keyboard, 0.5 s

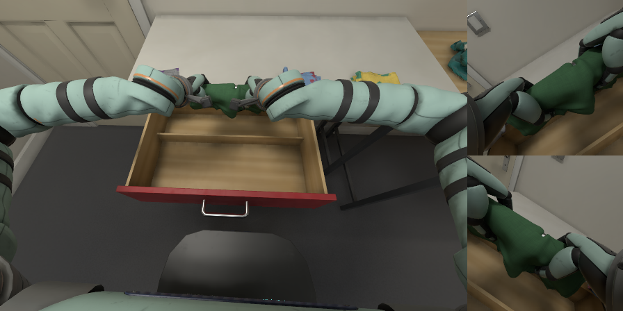R 27 371 349, -30 94 18, 5 -18 98, 10, tips 12 27 104, 18 52 105, 3 49 105. L -71 368 352, 32 94 15, -4 17 -99, 7, tips 13 -31 103, 17 -50 104, 4 -51 104. Base. Head 3 50. Camera 1244, -1 90 44, 100 1 0

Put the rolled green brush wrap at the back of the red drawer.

R> x2 L> z2 thumb -1 2 1
